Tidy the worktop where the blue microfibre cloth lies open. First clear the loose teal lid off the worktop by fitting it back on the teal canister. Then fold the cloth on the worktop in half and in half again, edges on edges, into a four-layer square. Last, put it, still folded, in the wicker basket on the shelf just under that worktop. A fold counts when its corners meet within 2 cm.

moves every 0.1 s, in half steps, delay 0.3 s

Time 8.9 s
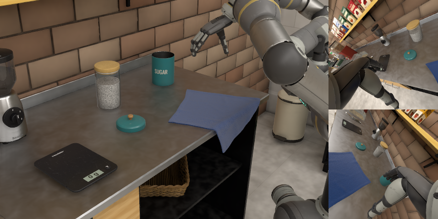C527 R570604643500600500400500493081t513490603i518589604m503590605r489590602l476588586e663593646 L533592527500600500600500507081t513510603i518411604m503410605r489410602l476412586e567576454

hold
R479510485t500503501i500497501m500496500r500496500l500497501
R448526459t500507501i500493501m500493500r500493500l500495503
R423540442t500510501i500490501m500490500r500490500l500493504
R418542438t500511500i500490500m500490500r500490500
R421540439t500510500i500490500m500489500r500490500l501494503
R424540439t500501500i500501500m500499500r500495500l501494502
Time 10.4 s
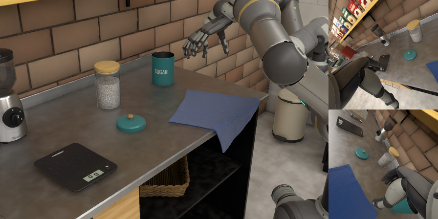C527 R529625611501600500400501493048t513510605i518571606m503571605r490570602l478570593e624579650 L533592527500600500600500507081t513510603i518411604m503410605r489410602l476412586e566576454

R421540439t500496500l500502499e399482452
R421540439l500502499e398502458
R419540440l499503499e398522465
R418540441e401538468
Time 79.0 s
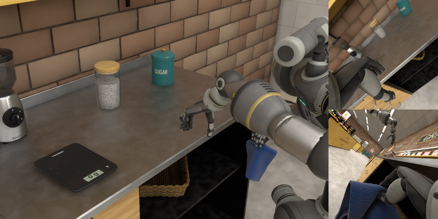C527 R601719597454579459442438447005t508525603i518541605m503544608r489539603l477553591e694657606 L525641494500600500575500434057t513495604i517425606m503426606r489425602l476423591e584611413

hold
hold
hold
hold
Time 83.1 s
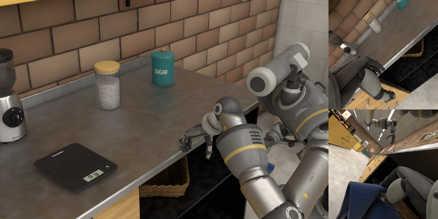C527 R601737597454579459441438447005t508525603i518541605m503544608r489539603l477553591e683682582 L525660494500600500575500434057t513495604i517425606m503426606r489425602l476423591e566657415

hold
hold
hold
hold
hold
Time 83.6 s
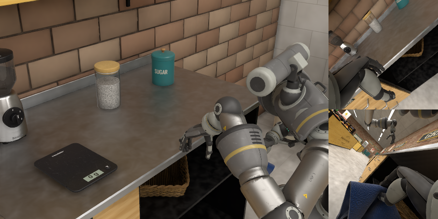C527 R601737597454579459441438447005t508525603i518541605m503544608r489539603l477553591e683682582 L525660494500600500575500434057t513495604i517425606m503426606r489425602l476423591e566657415

R466500500500514500500e502498503
R430500499500528500500e501498512
R417500498498536501500e499500516
R417500498500536500500e497502520
R416498497501536502500e494506522
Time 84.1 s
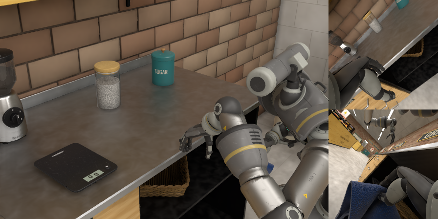C527 R599737597453579461439438450005t508525603i518541605m503544608r489539603l477553591e683682583 L525660494500600500575500434057t513495604i517425606m503426606r489425602l476423591e566656415

R417498498501536502500e491510531
R415500502500538500500e485514541
R414500508500536500500e479520552
R411500513500530500500e462530574
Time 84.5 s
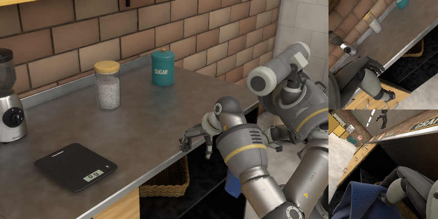C527 R581737597444579474429438466004t506525603i518540605m503544608r489540603l477553591e682683587 L525659494500600500575500434057t513495604i517425606m503426606r489425602l476423591e566656415

R402500519500524497500e443532603
R400498525500522497500e422518638
R402498531502522499500e397506651 L501500502
R403500533500522497500e386504632
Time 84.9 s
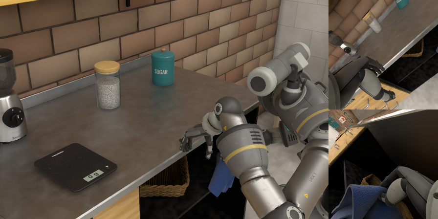C527 R562738599440579488423439485004t505525603i518540605m503544608r489541604l477553591e677687600 L525660494500600500575500434057t513495604i517425606m503426606r489425602l476423591e566657415

R409500531500520497500e392510593
R442500519500514497500e432508549
R480500507e475502516
Re498500501
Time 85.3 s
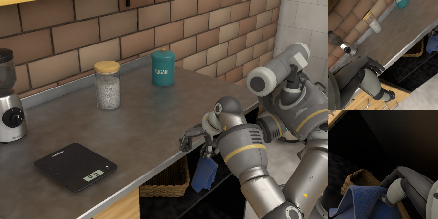C527 R541737605440580497420440497004t504525603i518539604m503544608r489541604l477553591e657690629 L525660494500600500575500434057t513495604i517425606m503426606r489425602l476423591e566657415

hold
hold
R500498500
hold
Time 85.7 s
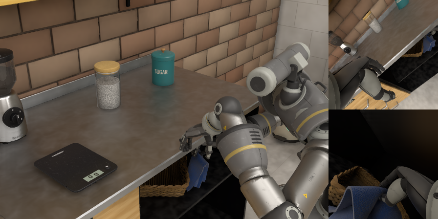C527 R534737608441581501419441502004t504525603i518539604m503544608r489541604l477553591e648691635 L525660494500600500575500434057t513495604i517425606m503426606r489425602l476423591e566657415

hold
hold
hold
hold
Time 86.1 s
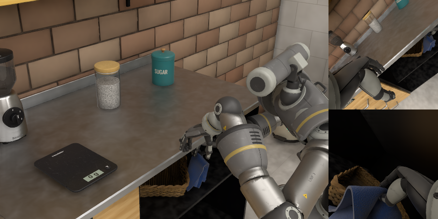C527 R534737608441581501419441502004t504525603i518539604m503544608r489541604l477553591e648691635 L525660494500600500575500434057t513495604i517425606m503426606r489425602l476423591e566657415

hold
hold
hold
hold
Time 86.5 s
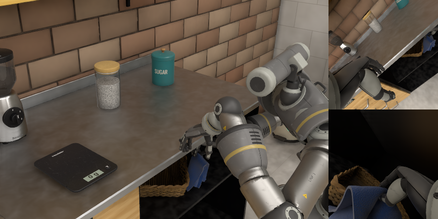C527 R534737608441581501419441502004t504525603i518539604m503544608r489541604l477553591e648691635 L525660494500600500575500434057t513495604i517425606m503426606r489425602l476423591e566657415

R498498501500498507500
R500500500501494514500
R501500502500492517500
R503502500500492517500
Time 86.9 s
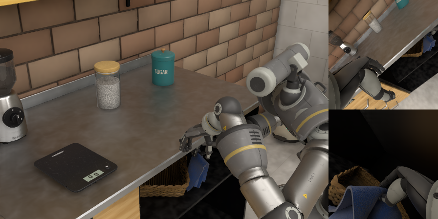C527 R534737608441581501419441502004t504525603i518539604m503544608r489541604l477553591e648691635 L525660494500600500575500434057t513495604i517425606m503426606r489425602l476423591e566657415

R501502502499492516500
R503504500499492516500
hold
hold
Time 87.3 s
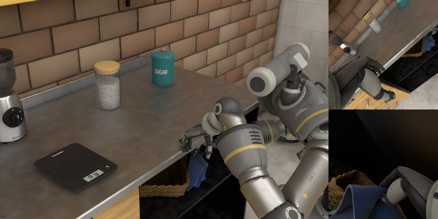C527 R534737608432574498426432497004t504525603i518539604m503544608r489541604l477553591e655701618 L525660494500600500575500434057t513495604i517425606m503426606r489425602l476423591e566657415

R500498500
hold
hold
hold
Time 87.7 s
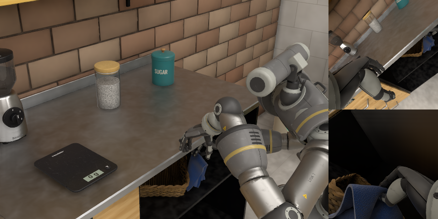C527 R534738608428569495431428495004t504525603i518539604m503544608r489541604l477553591e656709600 L525660494500600500575500434057t513495604i517425606m503426606r489425602l476423591e566657415

L500500500
hold
hold
hold
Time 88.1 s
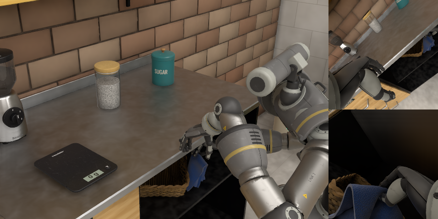C527 R534738608428569495431428495004t504525603i518539604m503544608r489541604l477553591e656709600 L525660494500600500575500434057t513495604i517425606m503426606r489425602l476423591e566657415

Re496508478
Re492518454
Re488522442
Re484522437
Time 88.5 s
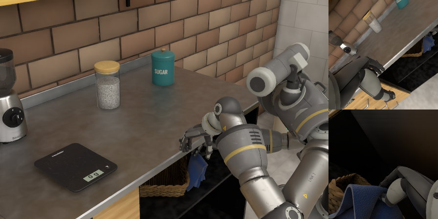C527 R534738608428569495431428495004t504525603i518539604m503544608r489541604l477553591e656709600 L525660494500600500575500434057t513495604i517425606m503426606r489425602l476423591e566657415

Re483518446
hold
hold
hold
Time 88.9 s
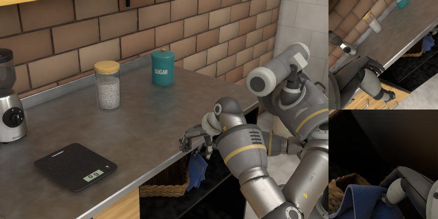C527 R534738608428569495431428495004t504525603i518539604m503544608r489541604l477553591e654713589 L525660494500600500575500434057t513495604i517425606m503426606r489425602l476423591e566657415

hold
hold
hold
hold
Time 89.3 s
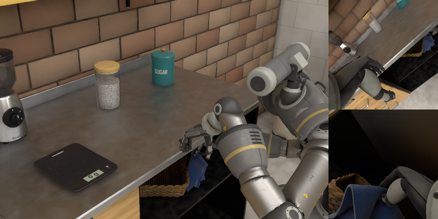C527 R534738608428569495431428495004t504525603i518539604m503544608r489541604l477553591e653714586 L525660494500600500575500434057t513495604i517425606m503426606r489425602l476423591e566657415

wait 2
R496502501
R471510501500502493500e488500548
R445516503501504487500e469504579
R428518503501506484500
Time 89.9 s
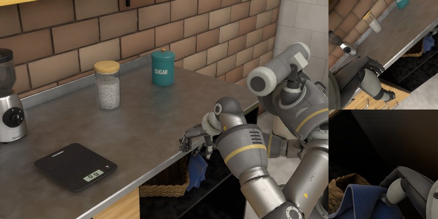C527 R534738608428569495431428495004t504525603i518539604m503544608r489541604l477553591e653714586 L525660494500600500575500434057t513495604i517425606m503426606r489425602l476423591e566657415

R420522501502508482500e414546480
R414528503499510478500e402548470
R416532506499510478500e402536487
R422534505500506480500e413522506
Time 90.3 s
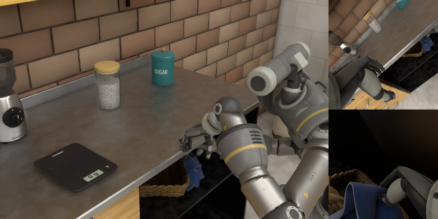C527 R522741608435576497425434497004t504525603i518539604m503544608r489541604l477553591e646716595 L525660494500600500575500434057t513495604i517425606m503426606r489425602l476423591e566657415

R431534503501502484500e426510524
R438538503502502489500e437502533
R444540501500502490500e441498535
R446540500500500490500e441498528
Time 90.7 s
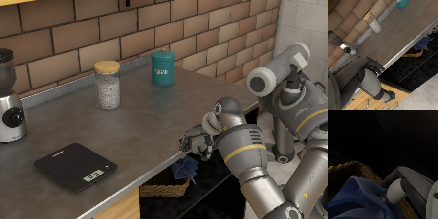C527 R505749610446584500416446501004t504524603i518538604m503543608r489541604l477553591e626724593 L525660494500600500575500434057t513495604i517425606m503426606r489425602l476423591e566657415

R445540503500500490500e436500514
R445542503500500490500
R446542500500500490500
R457534499500500490500
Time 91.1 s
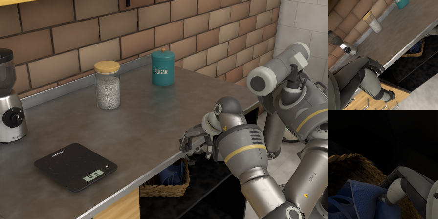C527 R493757610453588501412453501004t504524603i518538604m503543608r489541603l477553591e613724600 L525660494500600500575500434057t513495604i517425606m503426606r489425602l476423591e566657415

R478518501
hold
hold
hold
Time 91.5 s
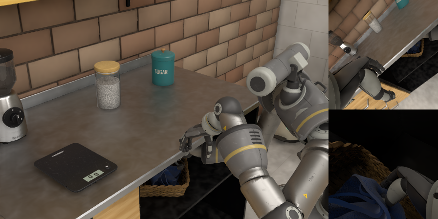C527 R483765610459591501409459501004t504524603i518538604m503543608r489541603l477553591e599724600 L525660494500600500575500434057t513495604i517425606m503426606r489425602l476423591e566657415

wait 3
R496502498500502503500t511533487i498486492m502488493r501497498l500501501
R492502499501506504500t509516496i500503500m500504498r499508500l500507502
R490502500499506506500t508491502i501526503m501523499r498527500l499518501
R491502501499506506500t508479502i500533501m502530499r500532500l499520499
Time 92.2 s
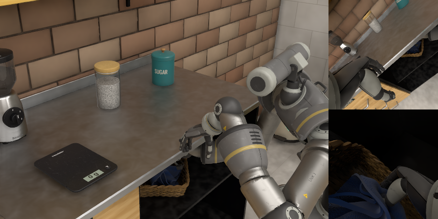C527 R483765610459591501409459501004t504524603i518538604m503543608r489541603l477553591e598723600 L525660494500600500575500434057t513495604i517425606m503426606r489425602l476423591e566657415

R493502500502506506500t507476501i499529499m502524498r501524498l501514498
R493502497502506506500t505478499i499515498r502511498
R493506497501506504500t505481498i500505499m501503499l501502499
R494510499499506506500t505483498
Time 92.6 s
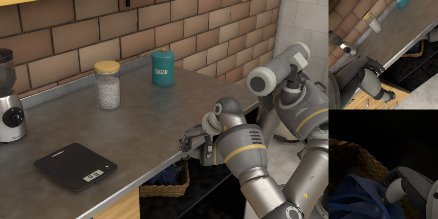C527 R481765610455589503411455505038t510516605i518566607m502568607r488569604l475572592e597724597 L525660494500600500575500434057t513495604i517425606m503426606r489425602l476423591e566657415

R495510496499506506500t505485498i500499500l500501500
R495508496501504504500
R499486496501502504500t506489498
R505460496498502504500t506491499
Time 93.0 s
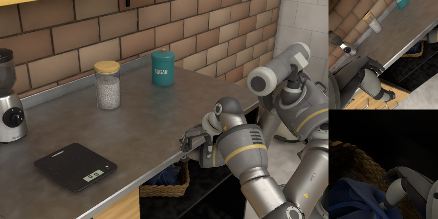C527 R479764611451587505413451509058t511504604i518575605m504575605r490575602l477576591e596725594 L525660494500600500575500434057t513495604i517425606m503426606r489425602l476423591e566657415

R513440501t504494499
R526434506t500502501e530502503
R553452511500500493500t497509502e552498531
R573470516498500484500t496509502r500499500e565492556
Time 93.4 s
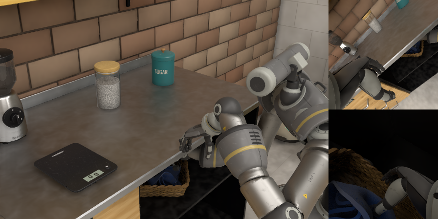C527 R479758610449586506415449511068t517494603i518574605m504575605r490575602l476576591e597725591 L525660494500600500575500434057t513495604i517425606m503426606r489425602l476423591e566657415

R583480519498500480500t497507501e569490554
R579484517498500480500
R550490511
R518496504499500496500
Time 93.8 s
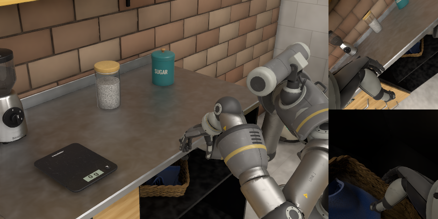C527 R492749613456590505411455511060t514502605i518574605m504575605r490575602l476576591e607725596 L525660494500600500575500434057t513495604i517425606m503426606r489425602l476423591e566657415

hold
hold
hold
hold
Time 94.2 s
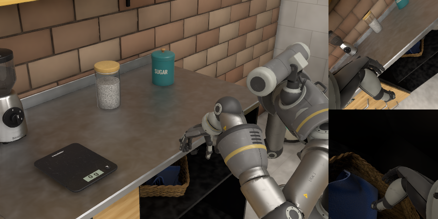C527 R501747615463593505408462512058t513504605i518574605m504575605r490575602l476576591e615724601 L525660494500600500575500434057t513495604i517425606m503426606r489425602l476423591e566657415

R505504479499498488500
R510508459496498478500
R510510449497498475500e483504490
R513510449498498474500e482500506
R512508452497498472500e478500504
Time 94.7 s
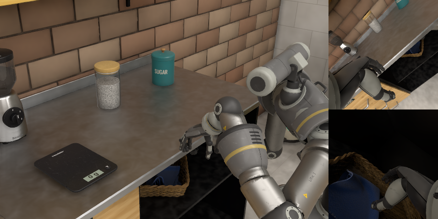C527 R501748612468595504406467511058t513504605i518574605m504575605r490575602l476576591e615724600 L525660494500600500575500434057t513495604i517425606m503426606r489425602l476423591e566657415

R510508453497498475500
R507506468498500484500
hold
hold
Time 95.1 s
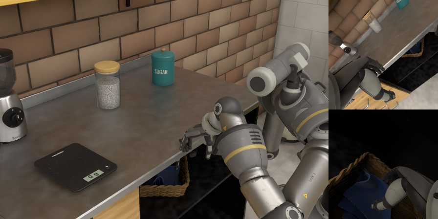C527 R504750601486599501402486510058t513504605i518574605m504575605r490575602l476576591e611724600 L525660494500600500575500434057t513495604i517425606m503426606r489425602l476423591e566657415

hold
R494500519502512506500e505498506
R491500539504526512500e509498506
R490500547506532515500e509502491
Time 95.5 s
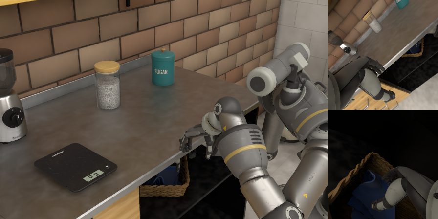C527 R505751598491600501401491511058t513504605i518574605m504575605r490575602l476576591e609725598 L525660494500600500575500434057t513495604i517425606m503426606r489425602l476423591e566657415

R488500545506534515500e505504486
R488500545506534515500e501502492
R488500545507534517500e498502494
R490502544507534517500e496502491
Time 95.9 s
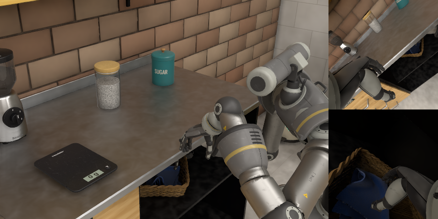C527 R503750606483598506406482528058t513504605i518574605m504575605r490575602l476576591e610725598 L525660494500600500575500434057t513495604i517425606m503426606r489425602l476423591e566657415

R491510539506530515500e494502492
R490522537504522512500e492498503
R490536534502514506500e492498506
R493544527e492500506
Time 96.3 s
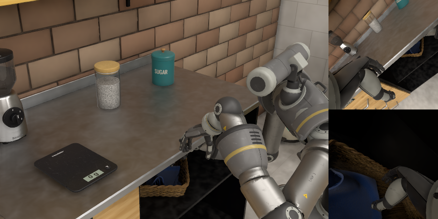C527 R500751616475595516418470549058t513504605i518574605m504575605r490575602l476576591e610725596 L525660494500600500575500434057t513495604i517425606m503426606r489425602l476423591e566657415

R495546516e495498511
R497540510e497498510
R498530504e497498502
R500528500e498500501
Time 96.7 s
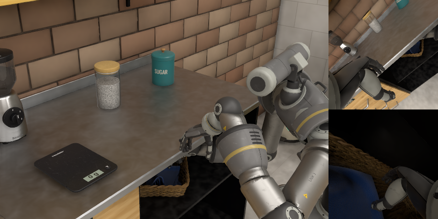C527 R499759622472594520424466555058t513504605i518574605m504575605r490575602l476576591e608725597 L525660494500600500575500434057t513495604i517425606m503426606r489425602l476423591e566657415

R499526498e499498506
R502518499
R503514500
hold
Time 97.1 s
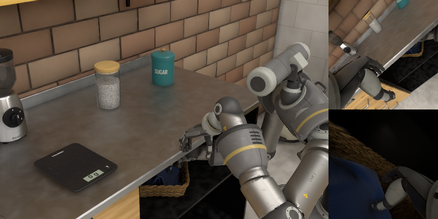C527 R498765623472594520424466555057t512504605i518574605m504575605r490575602l476576591e607725598 L525660494500600500575500434057t513495604i517425606m503426606r489425602l476423591e566657415

hold
R500508503t502498500
R498504504
R493504507
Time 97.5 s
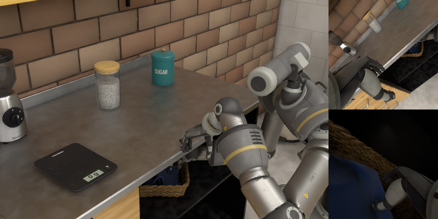C527 R498765623472594519424466555056t512505605i518574605m504575605r490575602l476576591e607724599 L525660494500600500575500434057t513495604i517425606m503426606r489425602l476423591e566657415

R490506510
R485506511
R484506512
R484506512t501502500
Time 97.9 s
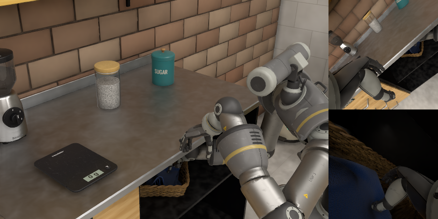C527 R497765624473594519424466555059t512503604i518574605m504575605r490575602l476576591e606724600 L525660494500600500575500434057t513495604i517425606m503426606r489425602l476423591e566657415

R485506511
R485506511t501503500
R484506512
R484506512t501503501
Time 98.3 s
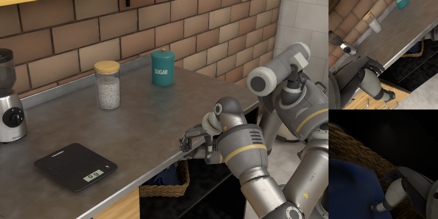C527 R494765626473594519424467555060t513502604i518574605m504575605r490575602l476576591e603724601 L525660494500600500575500434057t513495604i517425606m503426606r489425602l476423591e566657415

R485506511t501503501
hold
hold
hold
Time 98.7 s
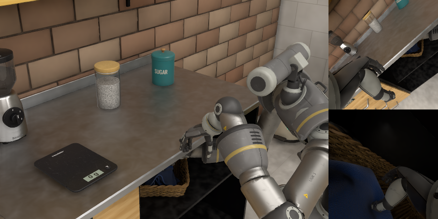C527 R491765628473594519424466555058t513503604i518574605m504575605r490575602l476576591e600723602 L525660494500600500575500434057t513495604i517425606m503426606r489425602l476423591e566657415

R500480500
R503456498t500502500
R507442493t500501500
R512444482499498498500t499499500
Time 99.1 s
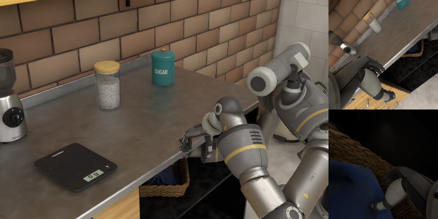C527 R490764629473594519424466555057t513505605i518574605m504575605r490575602l476576591e599723602 L525660494500600500575500434057t513495604i517425606m503426606r489425602l476423591e566657415

R522458462496494491500e515498514
R532474442490490483500
R537488431488488479500
R534492428489488481500
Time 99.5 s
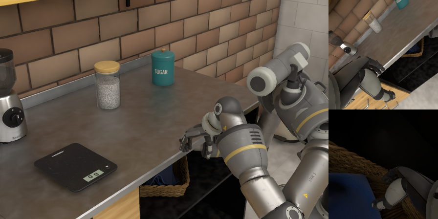C527 R492753626473595519423467555056t513506605i518574605m504575605r490575602l476576591e601723603 L525660494500600500575500434057t513495604i517425606m503426606r489425602l476423591e566657415

R536496427489488481500
R534496434489488481500
R522498459492492489500
hold
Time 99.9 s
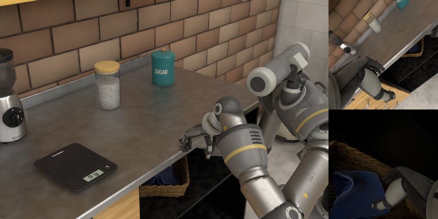C527 R500750611485599509415483550057t513505605i518574605m504575605r490575602l476576591e604723604 L525660494500600500575500434057t513495604i517425606m503426606r489425602l476423591e566657415

R500500497
hold
R499500506i500498500m500498500r500498500l500498500
R505504534501498502500t500503500i500494500m500495500r500495500l500495500
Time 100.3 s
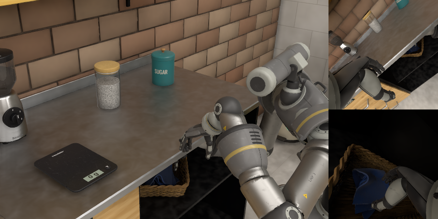C527 R504750604492600504412491547057t513505605i518574605m504575605r490575602l476576591e606724602 L525660494500600500575500434057t513495604i517425606m503426606r489425602l476423591e566657415

R508508563t500507500i500491500m500492500r500492500l500492500
R511510581501496502500t500510500i500490500m500490500r500490500
R510512579502496503500t500510500i500495500m500495500r500495500l500494500
R508518569t500503500i500496500m500495500r500495500l500495500
